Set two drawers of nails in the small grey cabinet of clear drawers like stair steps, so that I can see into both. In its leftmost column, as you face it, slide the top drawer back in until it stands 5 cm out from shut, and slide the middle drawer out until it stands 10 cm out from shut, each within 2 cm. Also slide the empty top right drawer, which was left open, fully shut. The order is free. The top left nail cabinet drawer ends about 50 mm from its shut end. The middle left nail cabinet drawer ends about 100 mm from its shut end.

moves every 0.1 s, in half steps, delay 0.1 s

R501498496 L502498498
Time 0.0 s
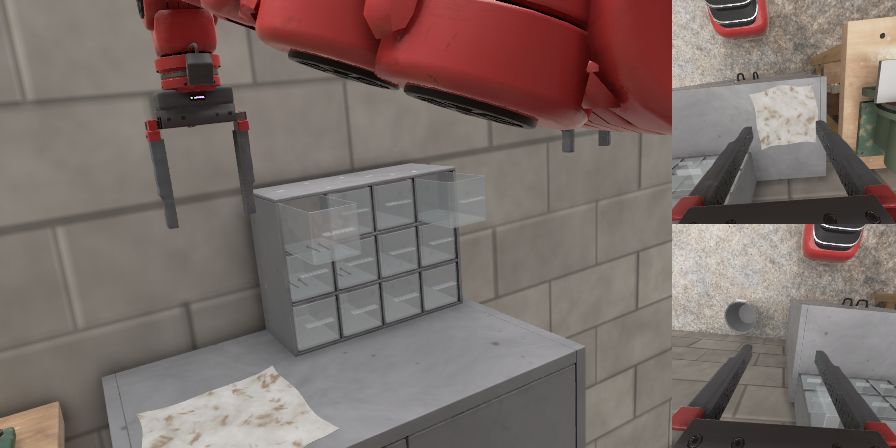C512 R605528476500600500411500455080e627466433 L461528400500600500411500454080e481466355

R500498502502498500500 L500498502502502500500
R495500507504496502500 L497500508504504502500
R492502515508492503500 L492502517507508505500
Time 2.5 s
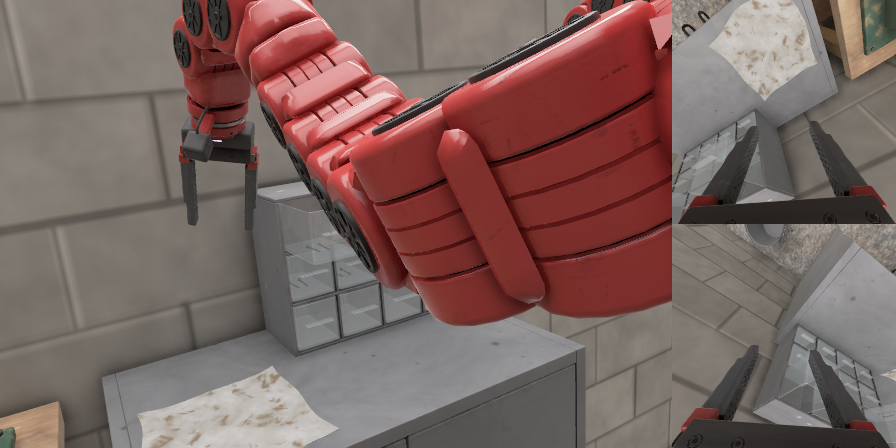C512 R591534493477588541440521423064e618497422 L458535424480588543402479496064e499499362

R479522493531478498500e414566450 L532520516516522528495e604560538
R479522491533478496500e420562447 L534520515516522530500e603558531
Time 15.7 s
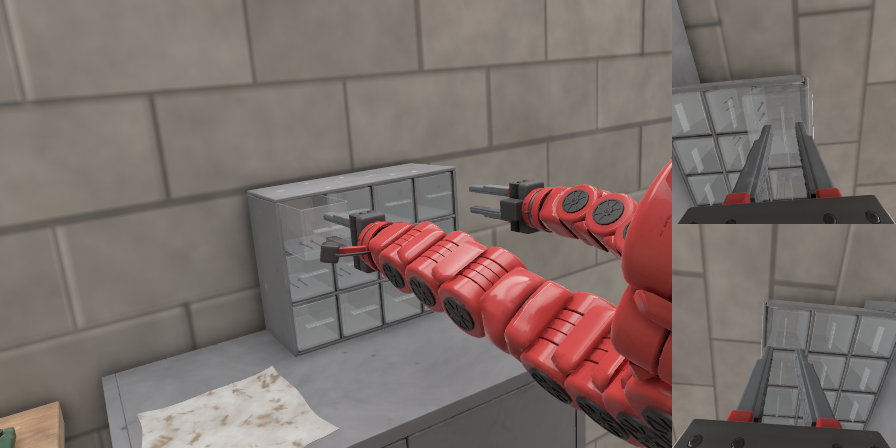C512 R559547489454501589500600499027e598563381 L492548462454500589499400500029e550559359

L486498526
L487496523
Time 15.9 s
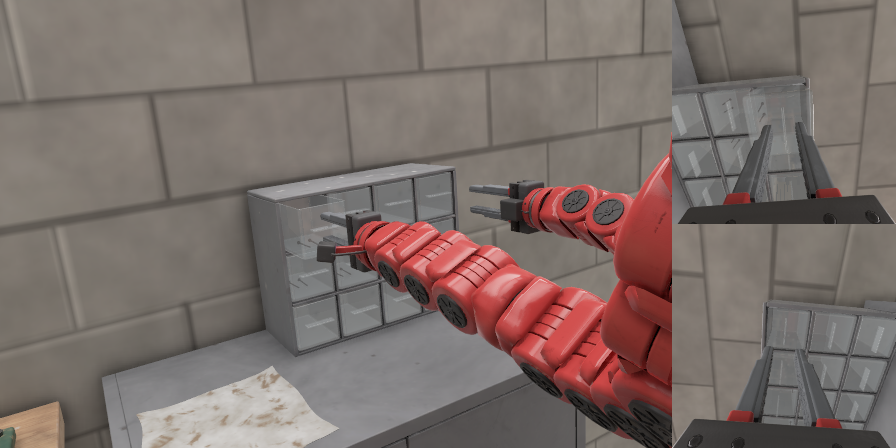C512 R559547489454501589500600499027e598563381 L491549464454500589499400500029e548558361

L488494519
L490496515
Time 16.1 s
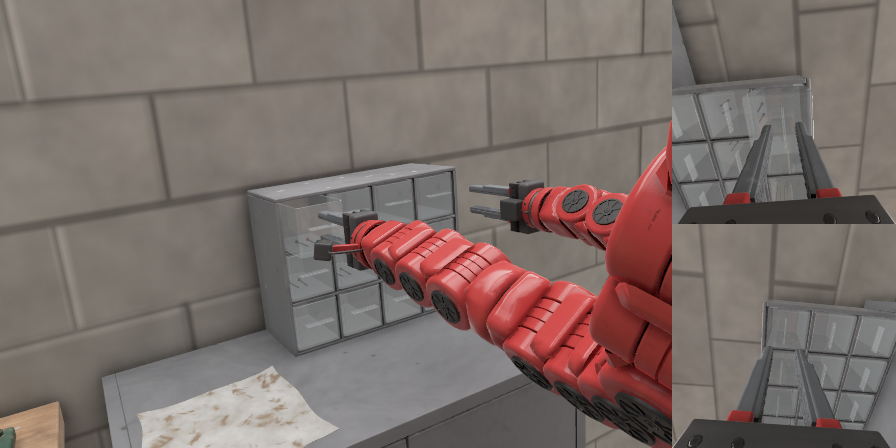C512 R559547489454501589500600499027e598563381 L490548466454500589500400500029e547557363

L492496513
L494496511
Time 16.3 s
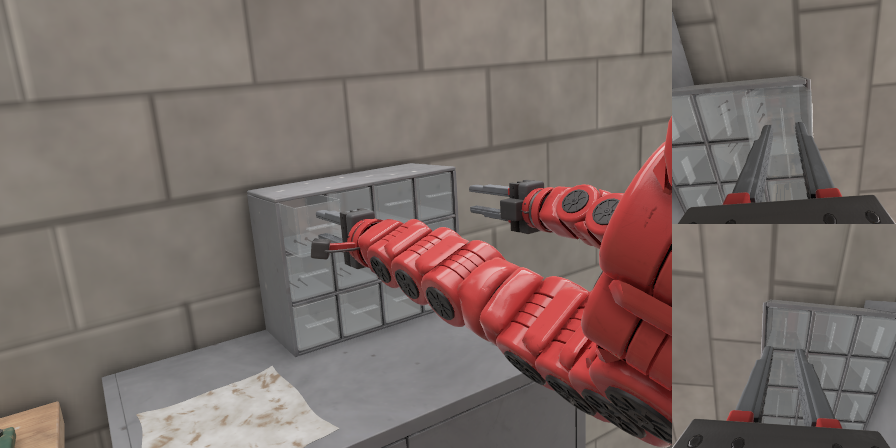C512 R559547489454501589500600499027e598563381 L489548467454500589500400500029e546556364

L495494507
L497494506
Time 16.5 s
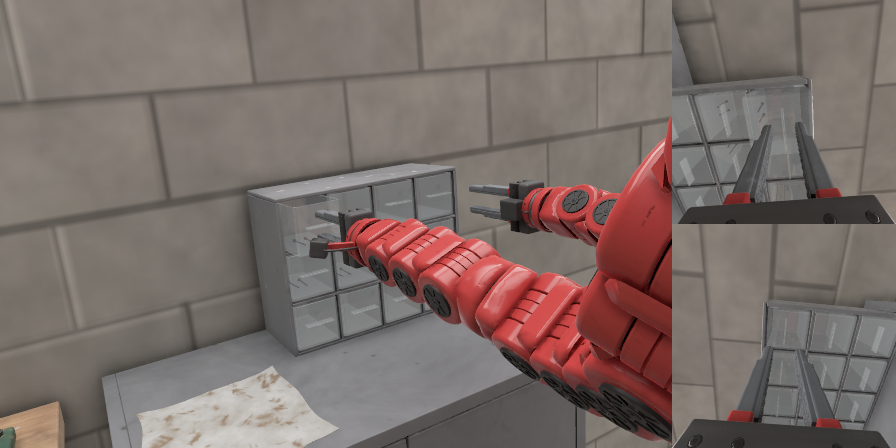C512 R559547489454501589500600499027e598563381 L488548469454501589499400500029e545555365

L498494504
L498496500
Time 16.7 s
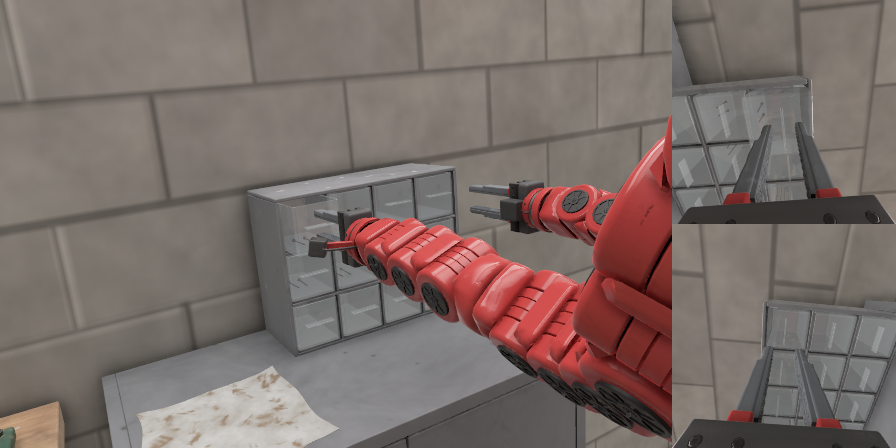C512 R559547489454501589500600499027e598563381 L488548469454500589499400500029e545555365

hold
L500498498
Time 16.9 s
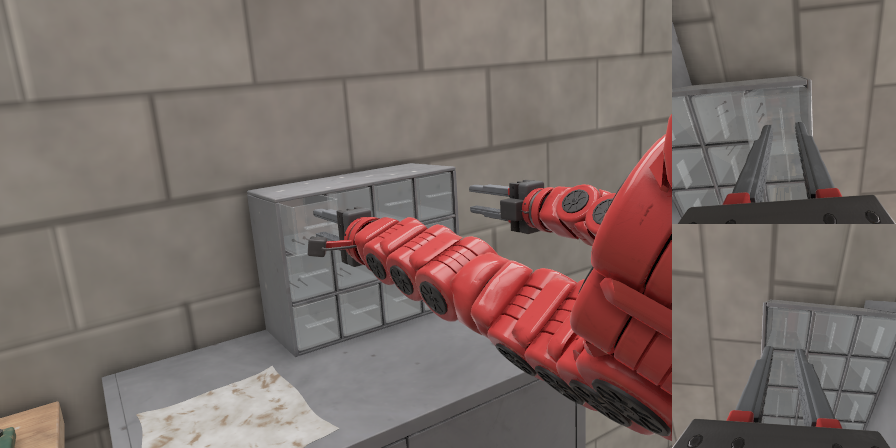C512 R559547489454501589500600499027e598563381 L488548470454500589499400500029e544554366

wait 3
L505498491
L508498483
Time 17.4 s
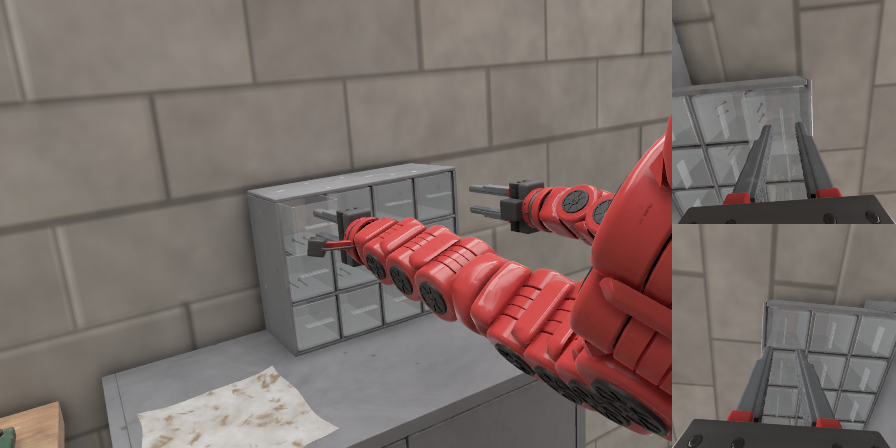C512 R559547489454501589500600499027e598563381 L488548470454500589499400500029e544555366

L516498474e520508484
L517496466
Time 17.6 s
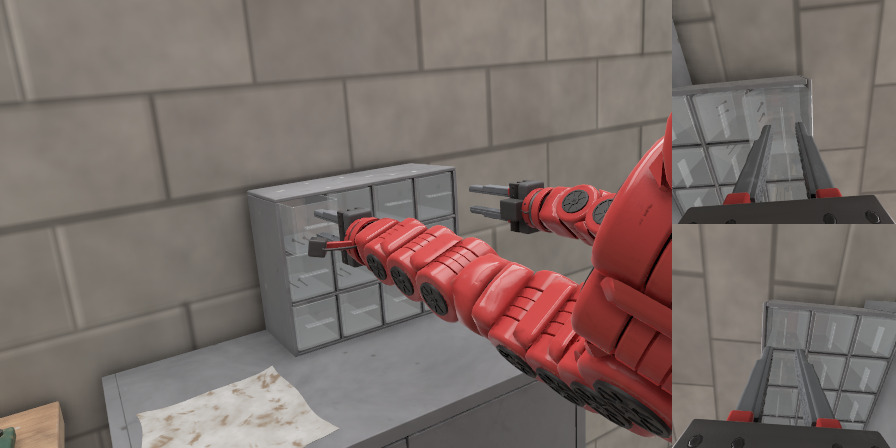C512 R559547489454501589500600499027e598563381 L488548469455501589499400500029e545555365

L519496464
L519500464
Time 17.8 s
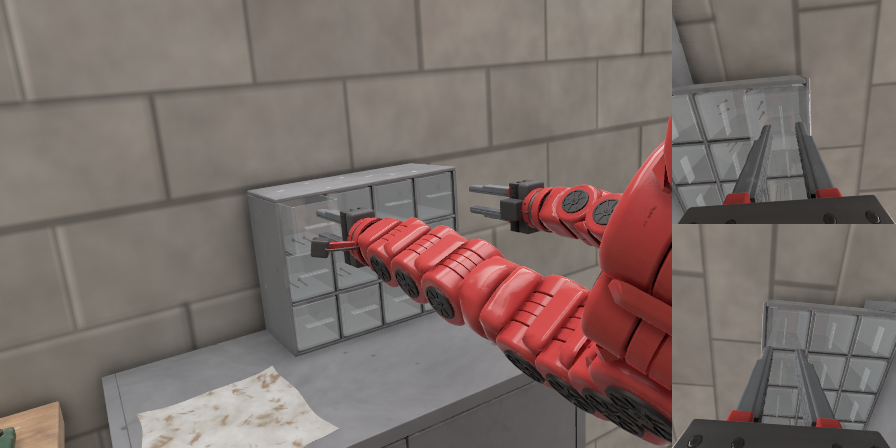C512 R559547490454501589500600499027e598563381 L489548468455500589499400500029e546556364

L514500468
L510496471
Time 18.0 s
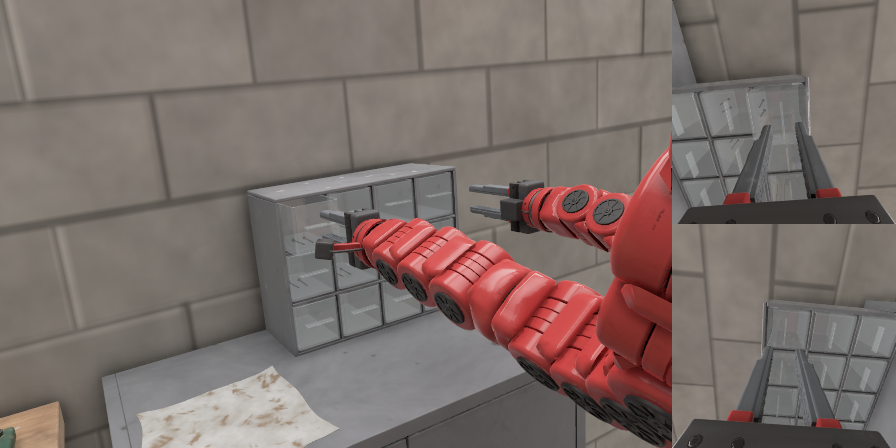C512 R559547489454500589500600499027e598563381 L491548464455501589499400500029e549557362

L507498479
hold
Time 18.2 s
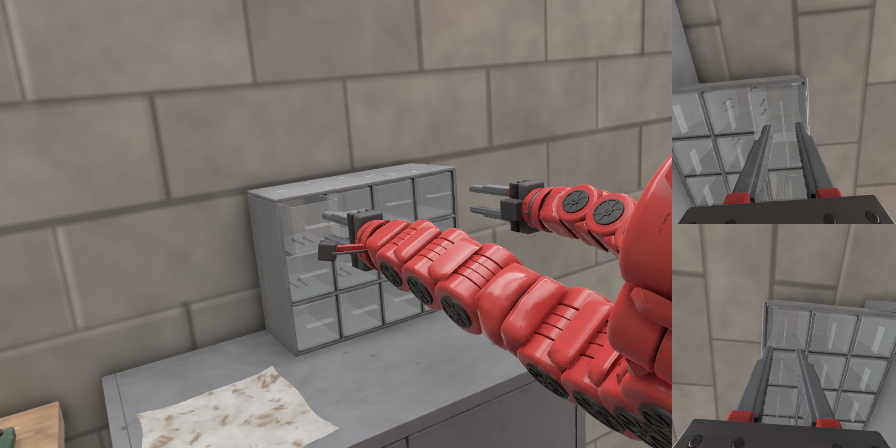C512 R559547489454500589500600499027e598563381 L492548462455501589499400500029e550558360

hold
hold
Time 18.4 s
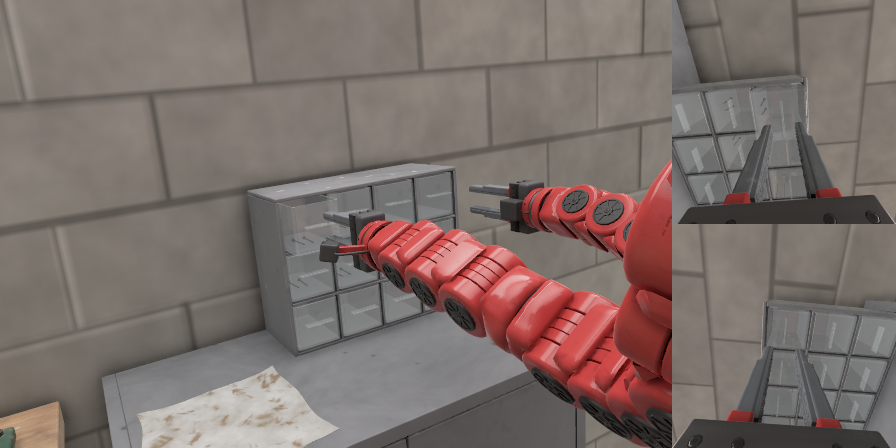C512 R559547489454500589500600499027e598563381 L492548461455501589499400500029e550559359

hold
R500498498
R500506498e496506501 L500506498e500506502
R500520498e496522501 L500520498e499522504
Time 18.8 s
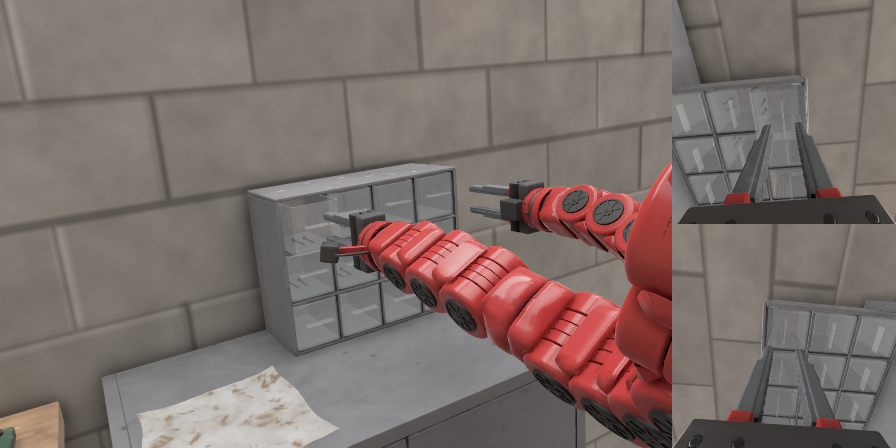C512 R559547489454501589500600499027e598563381 L492548461455500589499400500029e551559359

R500540498e498540502 L500540498e500540502
R500558498e502556502 L500558498e498556500
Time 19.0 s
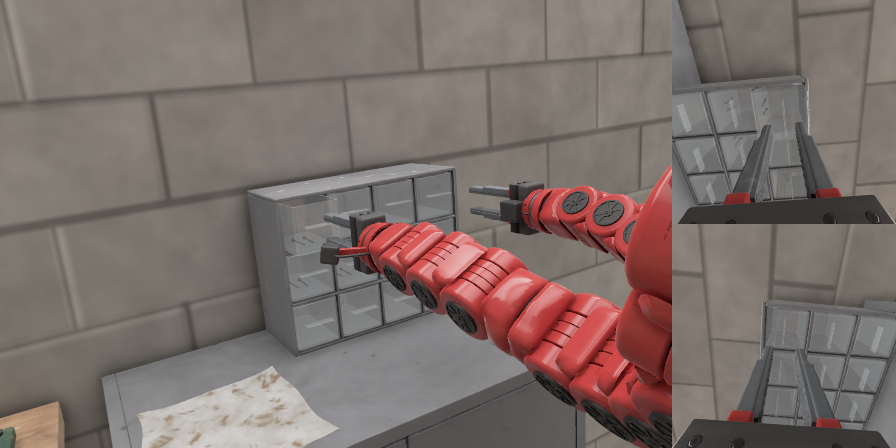C512 R559548489454500589500600499027e597563381 L492549461455500589499400500029e551559359

R500568498e506564501 L500568498e496564499
R500566498e504564502 L500566498e496564499
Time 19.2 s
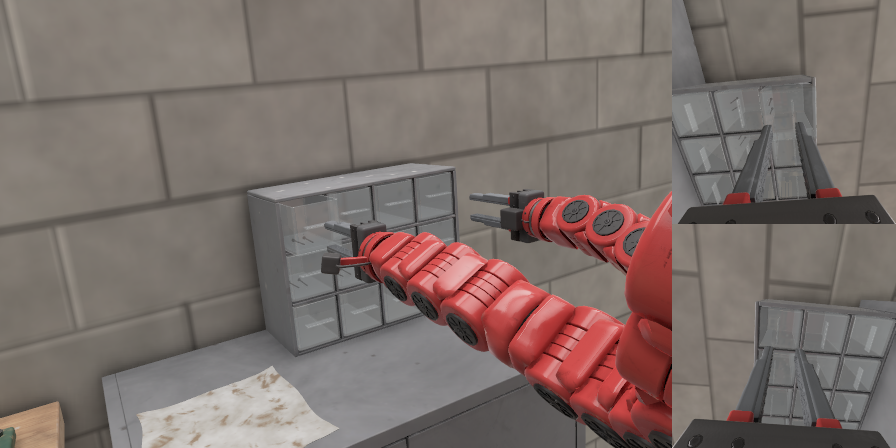C512 R559551489454501589500600499027e597567381 L492552461455500589499400500029e551563359

R501562496e504562502 L501562496e498562500
R501554496e500558502 L501554496e498558502
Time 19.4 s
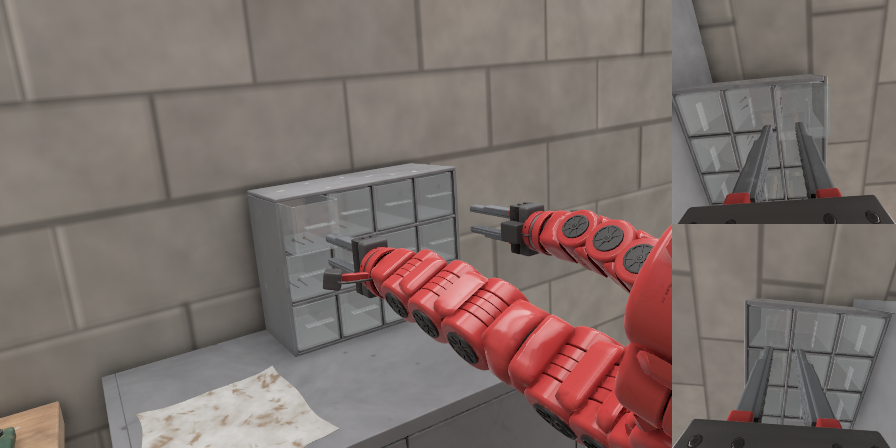C512 R559558490454501589500600499027e598572381 L492559461454501589499400500029e550568359

R500554498e500558502 L500554498e498556502
R500554498e499558504 L500554498e498558502
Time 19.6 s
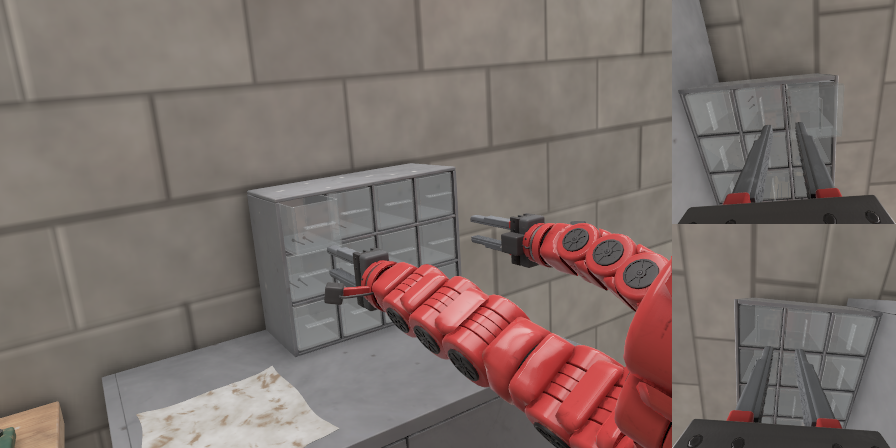C512 R559562489454501589500600499027e598577381 L492563461455500589499400500029e550573358

R500550498e498556504 L500550498e499554504
R500536498e494544503 L500538498e501546504
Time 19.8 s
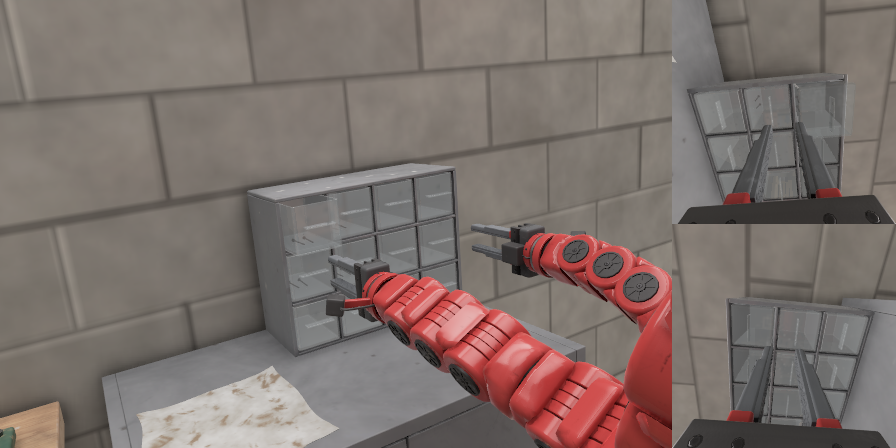C512 R559567489454501589500600499027e598581381 L492568461455500589499400500029e550577359

hold
hold
